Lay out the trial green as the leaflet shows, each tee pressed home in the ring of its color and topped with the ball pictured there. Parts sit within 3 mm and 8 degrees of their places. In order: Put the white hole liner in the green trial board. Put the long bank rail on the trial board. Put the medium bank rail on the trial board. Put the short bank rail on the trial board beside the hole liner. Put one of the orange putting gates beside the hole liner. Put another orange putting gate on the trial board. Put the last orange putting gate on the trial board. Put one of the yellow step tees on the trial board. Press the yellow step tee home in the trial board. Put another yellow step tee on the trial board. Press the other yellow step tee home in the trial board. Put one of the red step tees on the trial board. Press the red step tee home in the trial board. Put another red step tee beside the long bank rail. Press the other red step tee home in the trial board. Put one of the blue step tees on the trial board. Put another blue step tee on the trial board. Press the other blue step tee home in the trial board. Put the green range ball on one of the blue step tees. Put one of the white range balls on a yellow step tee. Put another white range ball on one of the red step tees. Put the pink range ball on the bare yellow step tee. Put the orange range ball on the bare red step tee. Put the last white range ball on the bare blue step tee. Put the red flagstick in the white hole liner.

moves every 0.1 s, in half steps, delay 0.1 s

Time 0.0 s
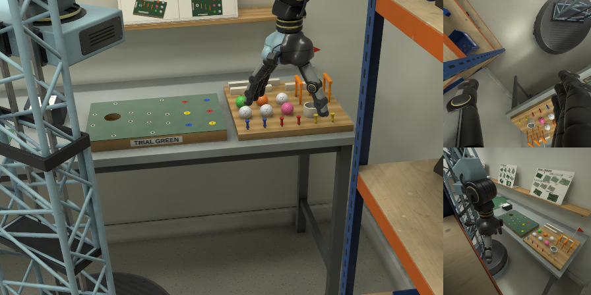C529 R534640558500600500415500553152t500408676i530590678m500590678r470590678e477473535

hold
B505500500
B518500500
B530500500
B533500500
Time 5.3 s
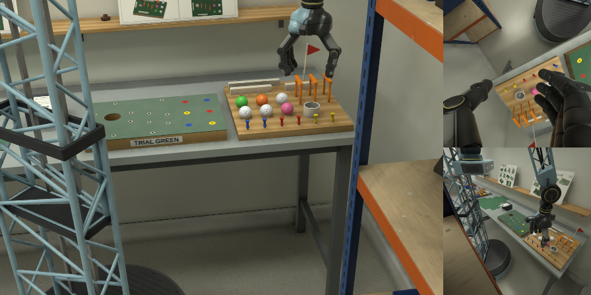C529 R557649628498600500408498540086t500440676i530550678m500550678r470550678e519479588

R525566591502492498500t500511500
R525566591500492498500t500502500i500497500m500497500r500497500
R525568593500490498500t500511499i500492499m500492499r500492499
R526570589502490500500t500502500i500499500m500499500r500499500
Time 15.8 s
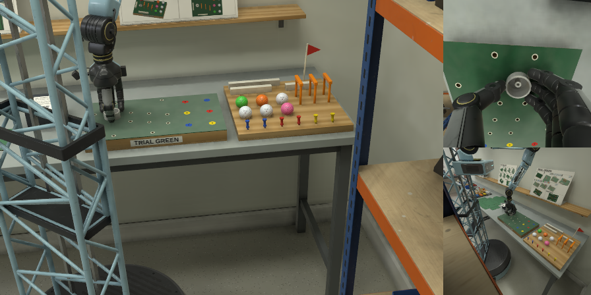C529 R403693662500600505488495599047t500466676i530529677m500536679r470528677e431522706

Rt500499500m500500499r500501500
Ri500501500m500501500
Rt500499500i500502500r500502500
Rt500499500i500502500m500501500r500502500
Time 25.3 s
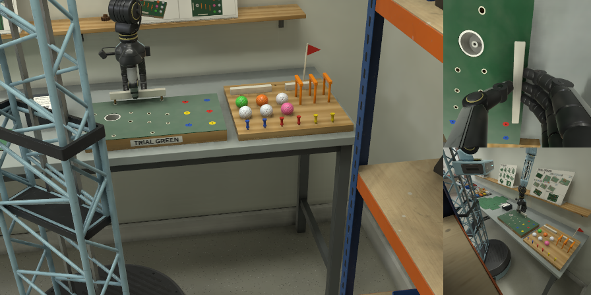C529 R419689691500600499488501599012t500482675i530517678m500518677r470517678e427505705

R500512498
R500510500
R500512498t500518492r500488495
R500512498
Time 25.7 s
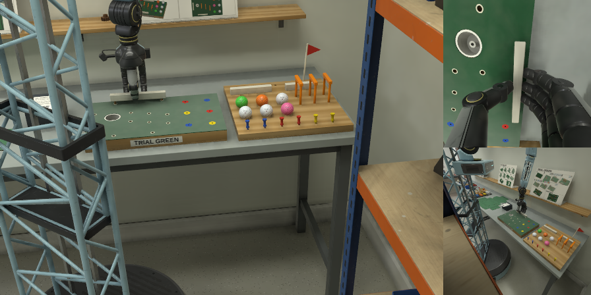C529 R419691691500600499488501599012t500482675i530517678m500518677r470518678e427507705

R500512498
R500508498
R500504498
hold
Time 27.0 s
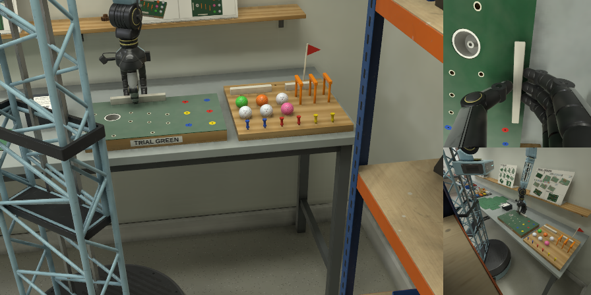C529 R419693691501600499488501599017t500479675i530520679m500520678r470520678e427509706

R524466505t500493501i500505500m500506500r500505500
R546464509m500502500
R576470516t500499500
R595480521
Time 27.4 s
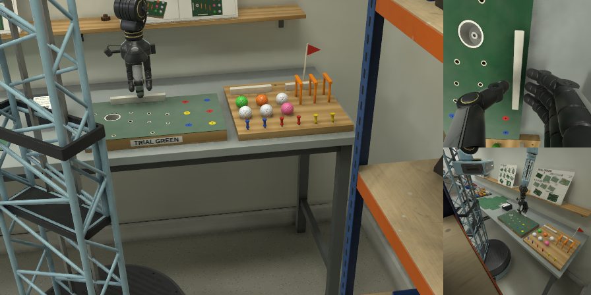C529 R428686693501600499488501599030t500472676i530526678m500526678r470525678e434501703

R607486523
R609490523
R609494523
R607496525i500499500r500499500
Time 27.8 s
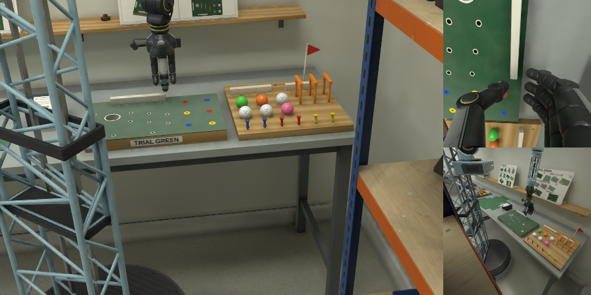C529 R450683698500600499488501599029t500473676i530526678m500526678r470526678e450498697

R607498523t500502500i500498499
R607498521t500505499i500497499m500498500r500497499
R609498521t500499500i500499500m500501500r500499500
R609496523t500499500m500499500
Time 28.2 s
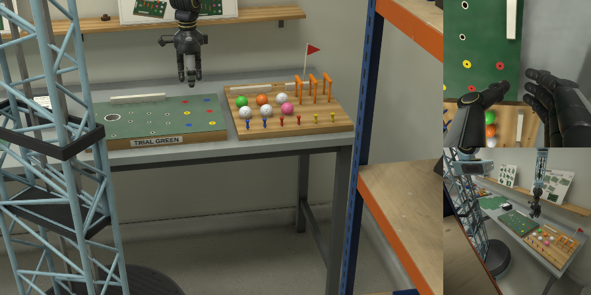C529 R470683702500600499488501599026t500475675i530524678m500525678r470524678e461499692

R609496523r500501500
R607496523
R607498523502500500500
R607500523
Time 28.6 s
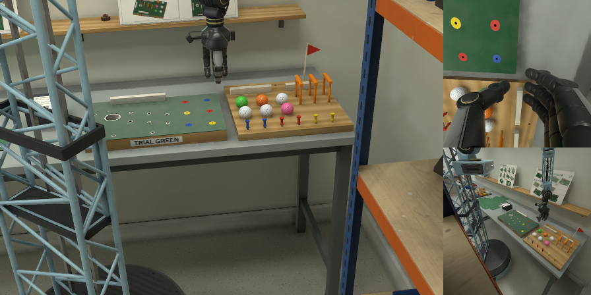C529 R492682707500600499488501599028t500474675i530524678m500524678r470524678e474501684

R607506521
R601512521
R582526516
R558534512
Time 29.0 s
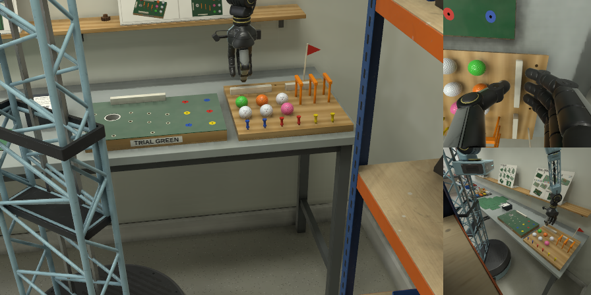C529 R516685712500600499488501599027t500474675i530524678m500524678r470525678e487510676

R528534505
R510526502
R500514500
hold
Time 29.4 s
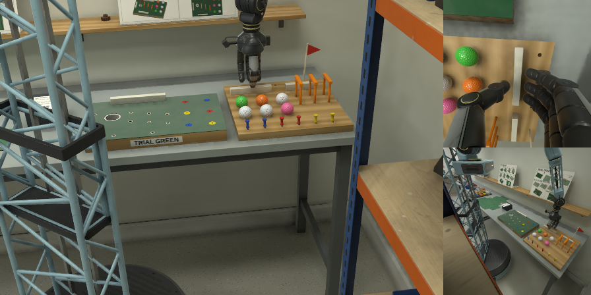C529 R520690712500600499488501599027t500474675i530524678m500524678r470525678e489516675

hold
hold
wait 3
R500506500
R498514500
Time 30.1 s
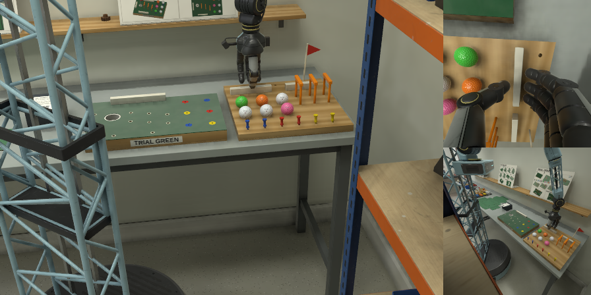C529 R519691712500600500488500599027t500474675i530524678m500524678r470525678e489517675

R498522500
R500526500t500500501i500498500r500499501
R500522500t500504501i500495500m500496501r500496501
R500516500i500495500r500495500
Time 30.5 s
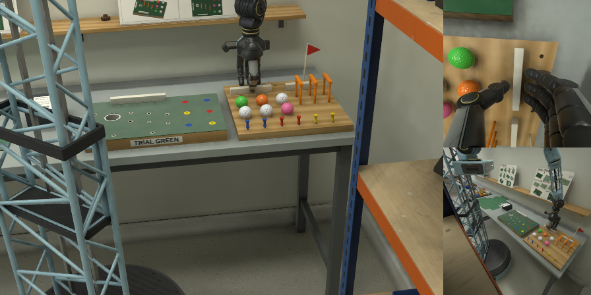C529 R519695712500600499488501599027t500473676i530523678m500524678r470524678e489521676

R500506500t500505500i500495500m500495500r500494499
Rt500506500i500495500m500494500r500494500
Rt500506500i500495500m500494500r500495500
Rt500502500i500499500m500495500r500495500
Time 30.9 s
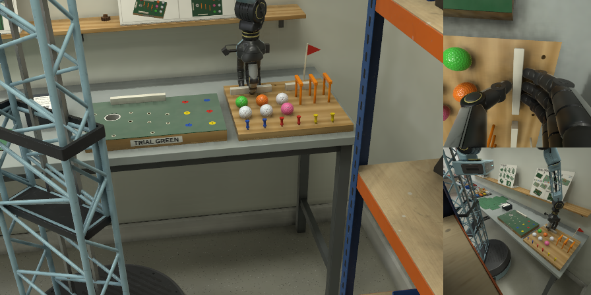C529 R519697712500600500488500599016t500479676i530518679m500518678r470518678e489522676

Rt500504498i500497499m500498499r500497499
Rt500512495i500493497m500494497r500494497
Rt500520491i500489496m500490496r500490496
Rt500521490i500488495m500489495r500489495
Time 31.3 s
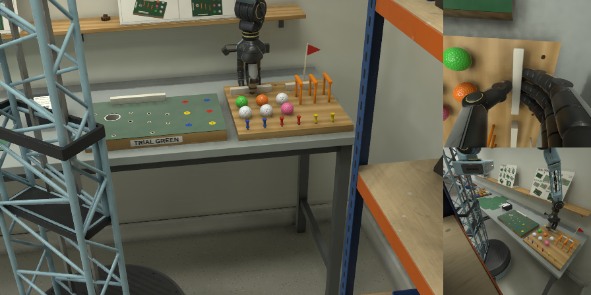C529 R519697712500600500488500599014t500480676i530517678m500517678r470517678e489522676

Rt500521491m500489496
Rr500489496
hold
R500490500
R500476498
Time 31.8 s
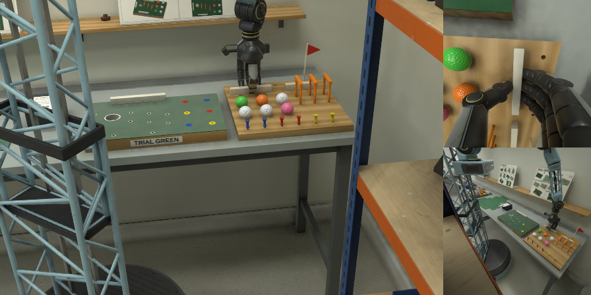C529 R519697712500600500488500599012t500481675i530517678m500517678r470517678e489522676

R494456494
R484446486
R459448467
R435456446
